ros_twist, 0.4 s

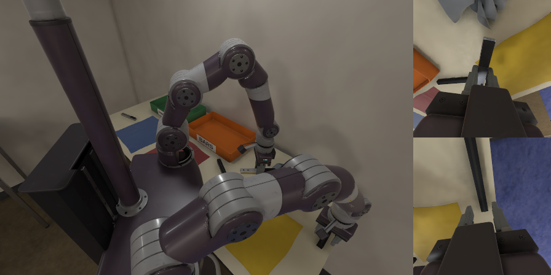R 568 -55 55, 5 5 -100, 62 -78 0, 44. L 393 199 133, 0 0 -100, -12 -99 0, 21. Base. Camera 145 -345 760, 4 78 -62, 100 -8 -3

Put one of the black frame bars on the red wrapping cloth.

right_twist: {linear: {x: 0.073, y: 0.052, z: -0.027}, angular: {x: 0.11, y: -0.14, z: 0.00}}
right_gripper: {position: 0.044}
left_twist: {linear: {x: 0.000, y: 0.000, z: 0.000}, angular: {x: 0.00, y: 0.00, z: 0.00}}
left_gripper: {position: 0.012}
cmd_vel: {linear: {x: 0.000, y: 0.000}, angular: {z: 0.000}}
